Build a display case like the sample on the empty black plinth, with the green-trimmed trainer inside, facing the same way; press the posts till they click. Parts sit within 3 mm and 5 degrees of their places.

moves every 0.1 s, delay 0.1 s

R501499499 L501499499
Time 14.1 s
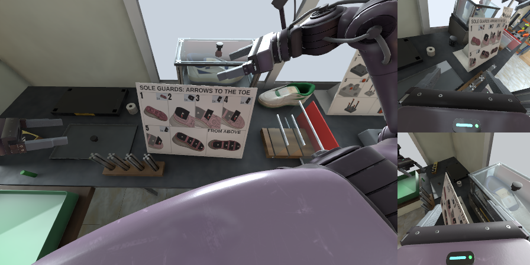C558 R521565352421554529539507592110e621570289 L401591310569554549568475432110e376552201

R501498499 L501498499
R501494499e500492500 L501493499e500495502
R501487498e500486500 L500487499e500488502
R501482498e500481500 L500482498e500482502
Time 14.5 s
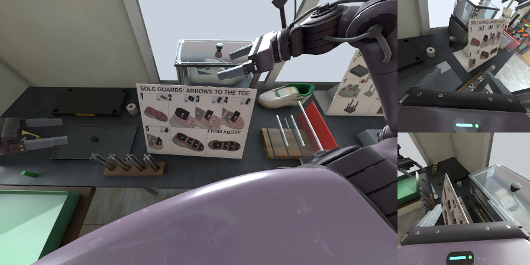C558 R521565352421554529539507592110e621570289 L401591310569554549568475432110e376553201

R500478498e500477501 L501477498e500480502
R500473499e501472502 L501473499e499479502
R501474499e501473501 L501475499e499480503
R501476499e501475501 L501476499e499480502
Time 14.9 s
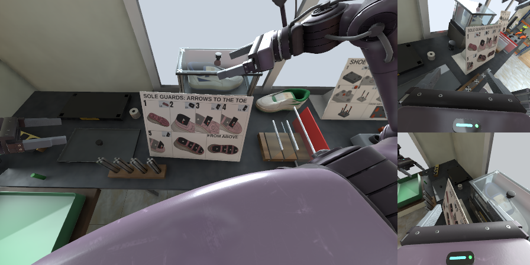C558 R521564352421554529539507592110e621570290 L401589310569554549568475432110e376553201

R501479499e500478500 L501480499e499481502
R501480499e500479500 L500479499e499481502
R501479499e500478500 L501479499e499480502
R501477499e500476500 L501477499e499480502
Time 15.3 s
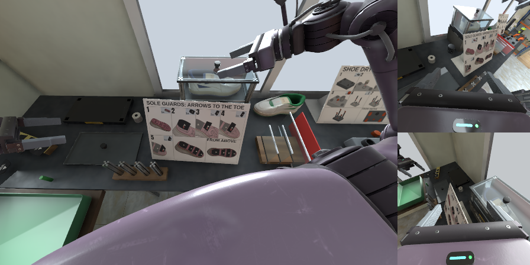C558 R521564352421554529539507592110e621570290 L401589310569554549568475432110e376553201

R501478499e500477500 L501478499e499480502
R501478499e500477500 L501478498e499479502
R500478498e501476500 L500477499e500479502
R501478498e501477500 L500479499e499480502
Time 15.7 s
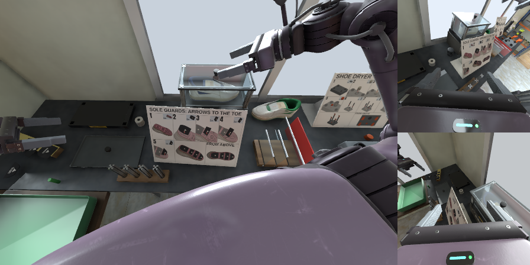C558 R521564352421554529539507592110e621570290 L401589310569554549568475432110e376553201

R501480499e500479500 L501479499e499482502
R501480499e500479500 L501480499e500482502
R501481499e500479500 L501482498e499481502
R501485499e500482499 L501483499e500481502
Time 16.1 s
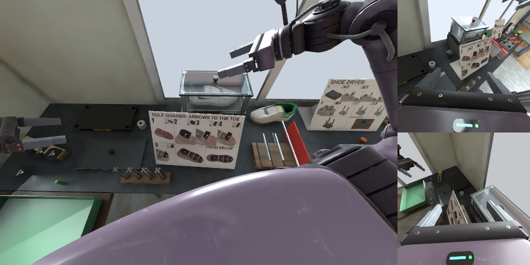C558 R521564352421554529539507592110e621569290 L401590310569554549568475432110e376553201

R501490498e500488499 L501490499e500486502
L501496499
hold
R500499499
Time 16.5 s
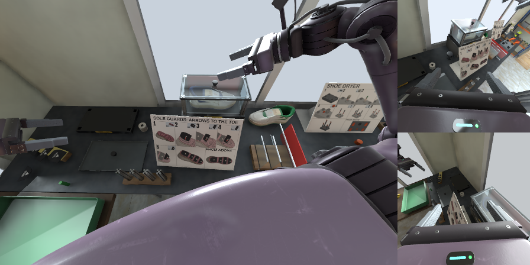C558 R521565352421554529539507592110e621570289 L401591310569554549568475432110e376551201

hold
hold
L503510497500496502500
L507522497501491504500
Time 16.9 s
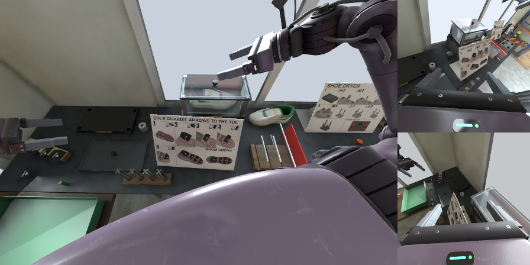C558 R521565352421554529539507592110e621569289 L401591310568554549569475432110e376552200

L510533495501488505500
L511540494501485506487
L512544493500483506500
L511545492500482506468
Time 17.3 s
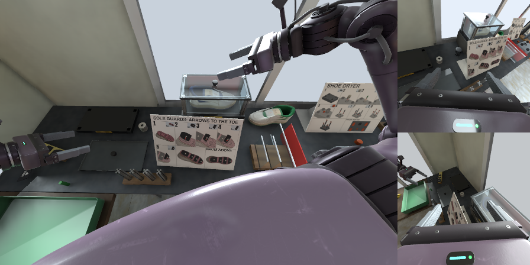C558 R521565352421554529539507592110e621569289 L405607309552559562583482447110e379547192

L509545490500482507500
L508545488500483507470
L509545486500483507500
L508544485499483506500
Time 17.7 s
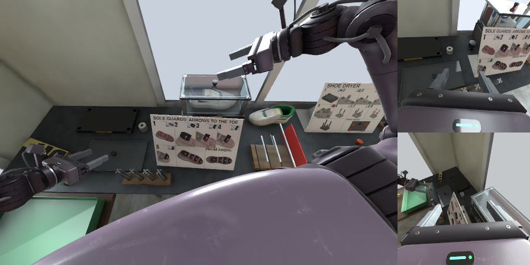C558 R521565352421554529539507592110e621569289 L409627305529563572595490470070e381545189

L507541485499484505500
L506537485499486505500
L504528487498489504500
L503518491499492503500
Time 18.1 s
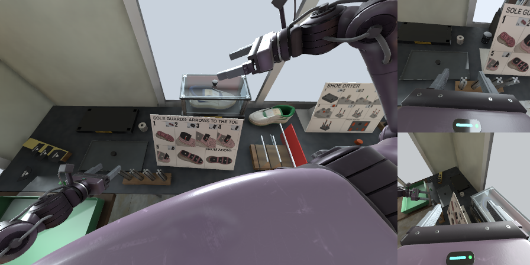C558 R521565352421554529539507592110e621569289 L412645299507566575600498493070e379550193

L502510495500496502500
L501506496500498501500
hold
hold
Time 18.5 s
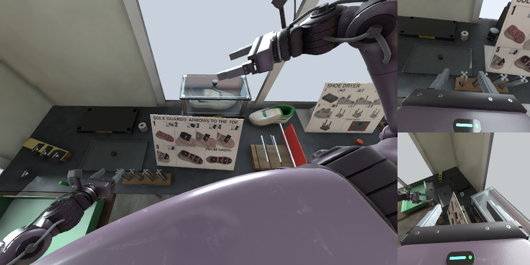C558 R521565352421554529539507592110e621569289 L412649297501567575600500499070e378554195

L501499499
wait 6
L501499498
hold
hold
hold
L501511503499500500479
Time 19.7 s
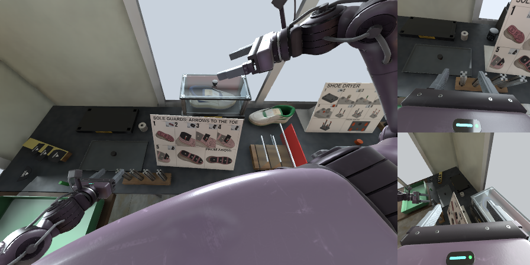C558 R521565352421554529539507592110e621569289 L413649297501567575600500499070e378554195

L503522507499499500471
L503527510
L501527511500500500467
L500522509
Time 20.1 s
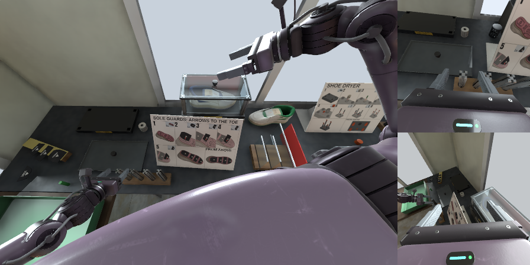C558 R521565352421554529539507592110e621569289 L413658300501567574600500499066e377562200

L501517506500500500477
L501511502
L500506500
L500502500
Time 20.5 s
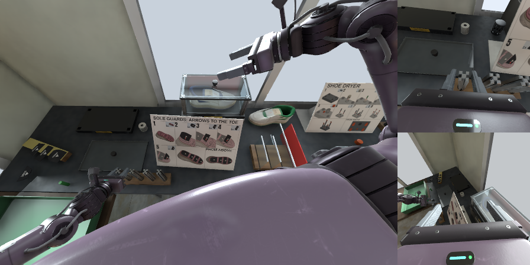C558 R521565352421554529539507592110e621569289 L413665303501567574600500499036e377568205

hold
hold
L500499499501500500464
hold
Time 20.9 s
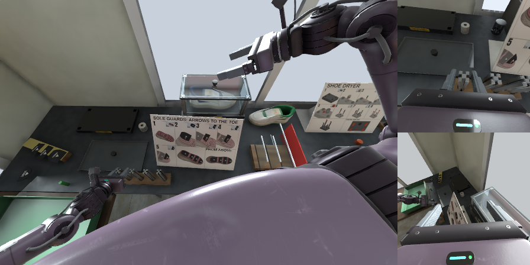C558 R521565352421554529539507592110e621569289 L413665303501567574600500499036e377569205

hold
hold
hold
hold
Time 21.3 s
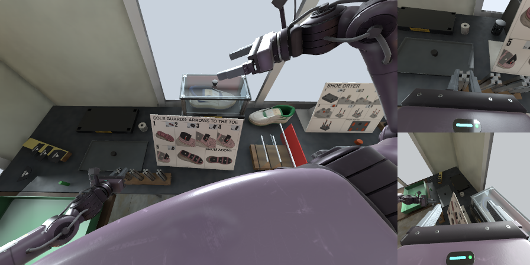C558 R521565352421554529539507592110e621569289 L413665303501567574600500499020e377569205

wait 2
L500487499
L499475499
L495469498501499500500
L488469497502498500500
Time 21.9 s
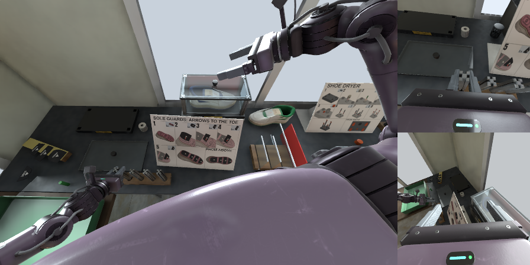C558 R521565352421554529539507592110e621569289 L413659303501567574600500499020e377566203

L472475494504496500500
L456483492506494501500
L448490490507493501500
L446493490507493501500
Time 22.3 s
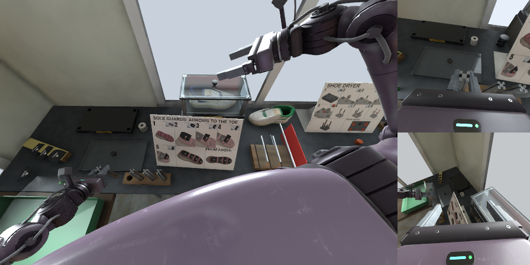C558 R521565352421554529539507592110e620569289 L398649301495562578600500507020e377555196

L445497489507493501500
L447499489507493501500
L451500490507493501500
L456501491506494501500
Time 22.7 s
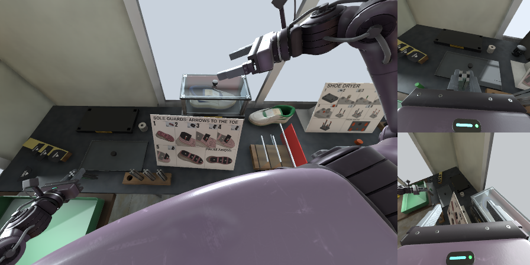C558 R521565352421554529539507592110e621569289 L375648296485553583599500517020e379551193

L467501493505495501500
L479500495503496501500
L488500496502498501500
L494499497
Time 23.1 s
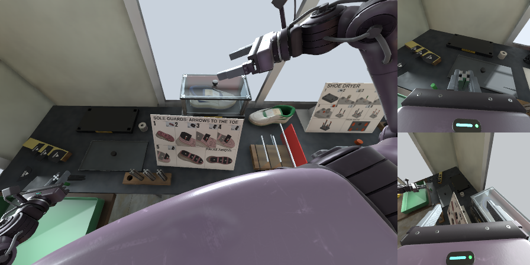C558 R521565352421554529539507592110e621569289 L362649294479548585597500524020e379552194

L499499499
hold
hold
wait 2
B500501499
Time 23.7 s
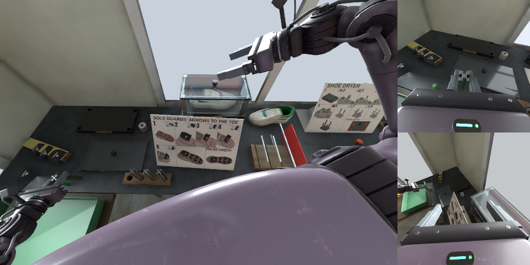C558 R521565352421554529539507592110e621569289 L361649293479547586597500524020e378552194

B503505492
B507512479
B512521464
B517529452
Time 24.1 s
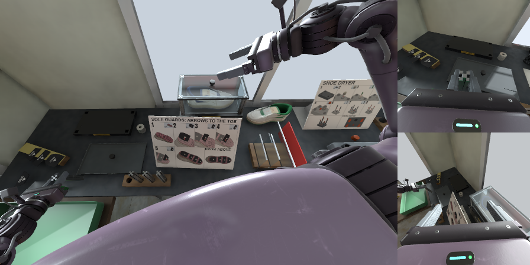C558 R521565352421554529539507592110e619569291 L360648294479547586597501524020e378552192

B522535442
B525539434
B526540430
B527541429
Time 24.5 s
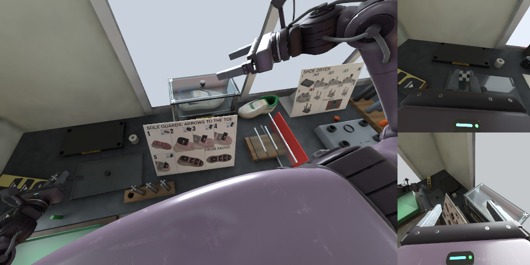C558 R521565352421554529539507592110e622569293 L361649294479547586597500523020e382552191

B526539431
B523536437
B519531446
B515524458
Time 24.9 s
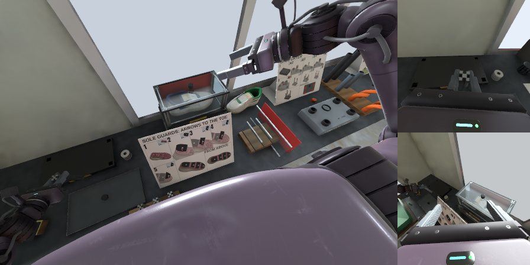C558 R521565352421554529539507592110e622569291 L361649293479547586597500523020e382552191

B510517471
B504508486
hold
hold
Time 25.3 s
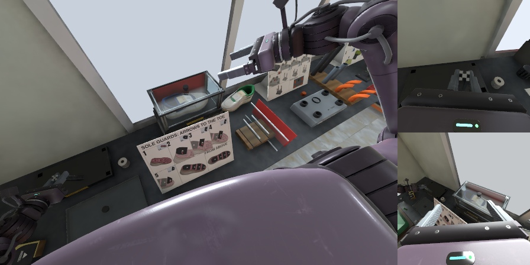C558 R522565352421554529539507592110e622570289 L362649293479547586597500523020e380552193

hold
hold
hold
L487500497499498499500
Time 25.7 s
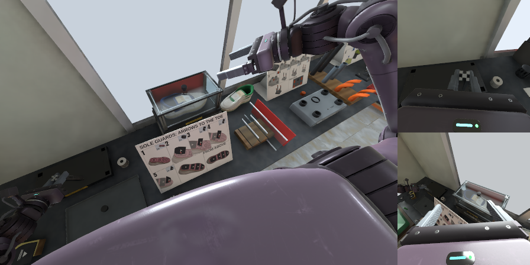C558 R521565352421554529539507592110e620569290 L360649293479547586597500524020e378552194

L474499493497496499500
L463498489495495499500
L456497488494494498500
L451498488494493497500
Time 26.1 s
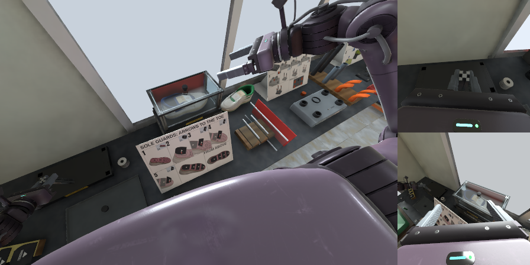C558 R521565352421554529539507592110e621569289 L348649290475552582596500529020e379550193

L449498487494493498500
L449498487494493498500
L450498487494492498500
L454498488494493498500
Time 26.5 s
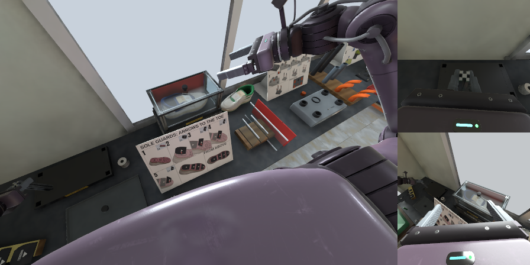C558 R521565352421554529539507592110e621569289 L326648285469560574592499539020e379550193

L461498489495494498500
L471498492496495499500
L482498495497497500500
L490498497
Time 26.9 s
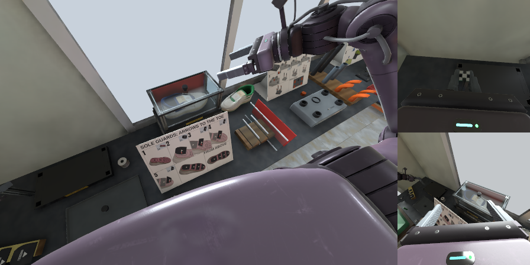C558 R521565352421554529539507592110e621569289 L310648281465566567588500547020e378552196

L496498498500499500500
L499498498
hold
hold
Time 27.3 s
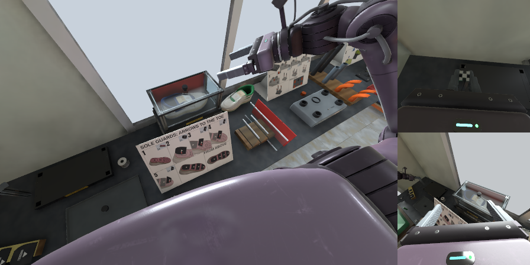C558 R521565352421554529539507592110e621569289 L307648280464567566588500548020e378553196

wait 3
L503499500
hold
L502498499
hold
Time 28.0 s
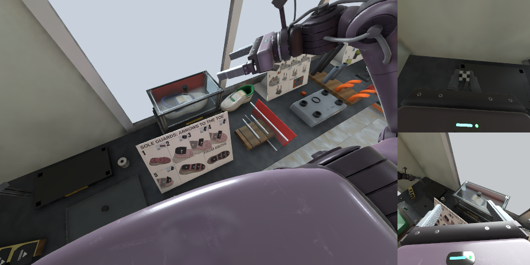C558 R521565352421554529539507592110e621569289 L308648280465567566588500548020e378553196

hold
L495500511
L488501523
L482502535
L477502541
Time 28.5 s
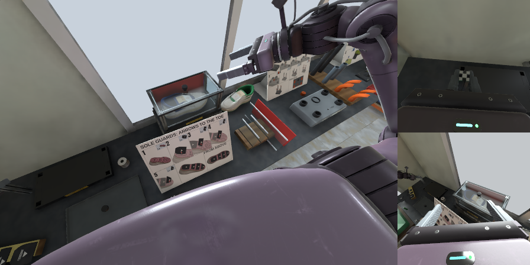C558 R521565352421554529539507592110e621569290 L305649285465567566588499548020e377557200

L478503543
L480503538
L487505526
L494508513
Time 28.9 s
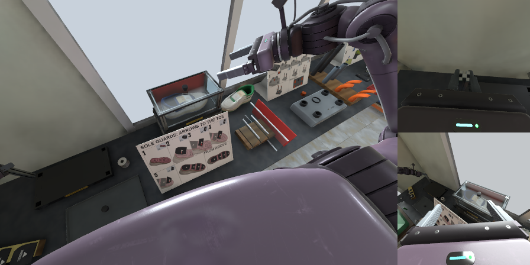C558 R521565352421554529539507592110e621569289 L295651303465567566588499547020e377570218

L498507504
L500503500
hold
L502500499
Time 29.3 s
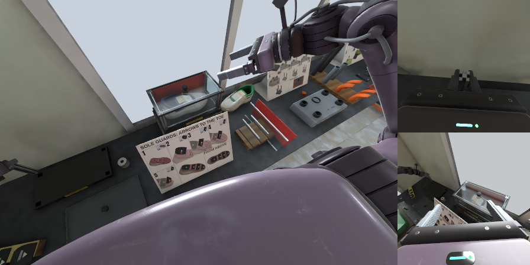C558 R521565351421554529539507592110e621570289 L292654307465567566588500548020e378575226

hold
hold
hold
hold
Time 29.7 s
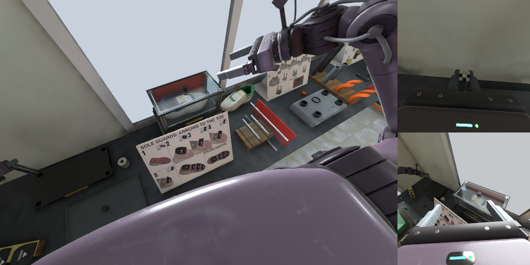C558 R521565352421554529539507592110e621569289 L292655307465567566588500548020e378575227

hold
hold
L502498498
hold
hold
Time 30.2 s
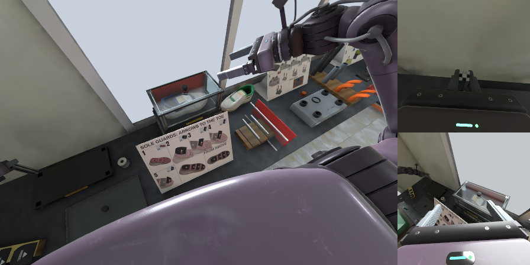C558 R521565352421554529539507592110e621570289 L293655307465567566588500548020e378575226

hold
L502499498
L503500497
L504501496
L505502496
L504502496
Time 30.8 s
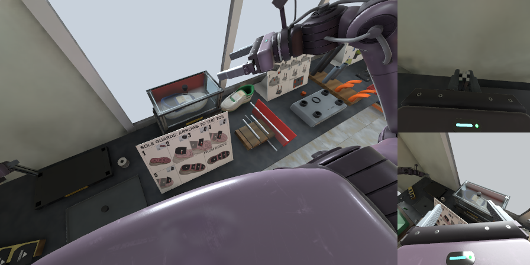C558 R521565352421554529539507592110e621569289 L293655306465567566588500548020e378575225

L504503497
L503504498
L503504498
L502504498
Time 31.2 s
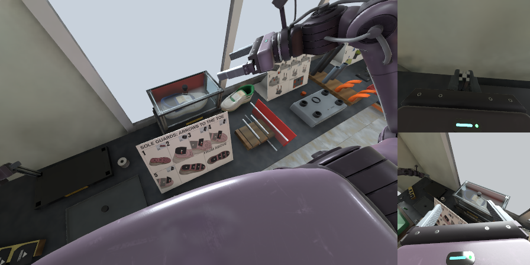C558 R521565352421554529539507592110e621569289 L294657305465567566588500548020e378575224

L502504499
L502504499
L502504499
L502504499
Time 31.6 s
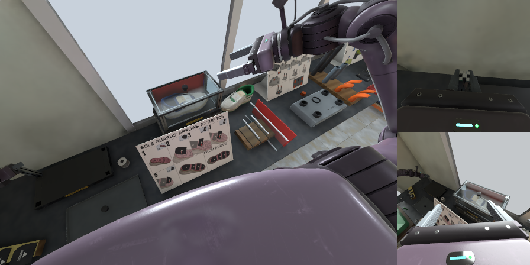C558 R521565352421554529539507592110e621569289 L294660305465566566588500548020e379577226

L502504499499500500500
L502504498
L502504498
L502504498
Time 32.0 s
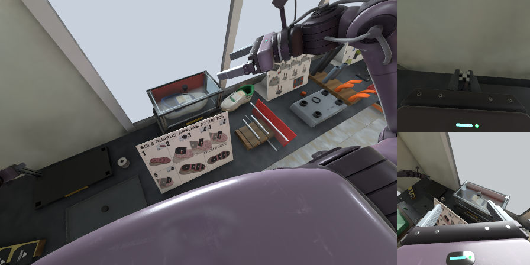C558 R521565352421554529539507592110e621569289 L294662305465567566588500548020e380579228

L502504499
L502504499
L502505498
L502499499
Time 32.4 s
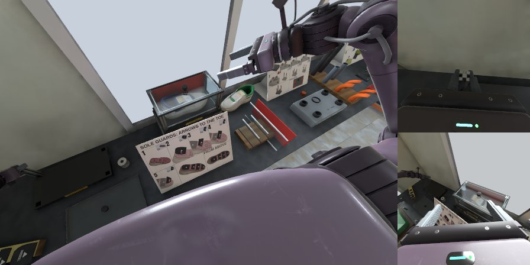C558 R521565352421554529539507592110e620570289 L294664305464567566588500548020e380580230

hold
hold
hold
hold
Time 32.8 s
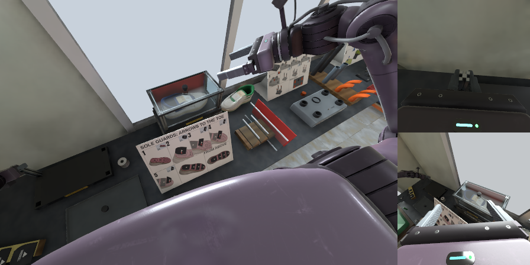C558 R521565352421554529539507592110e621569289 L294664305465567566588500548020e380580229

hold
L502497498
L502496498
hold
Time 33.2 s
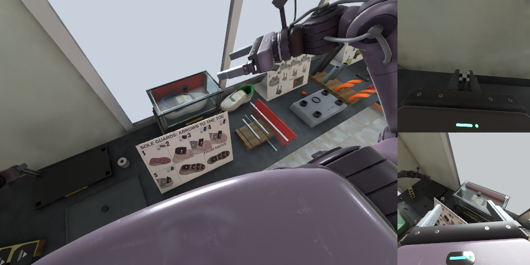C558 R521565352421554529539507592110e621569289 L294664305464567566588500548020e380580229

hold
hold
L502497498
L502498498500501500531
hold
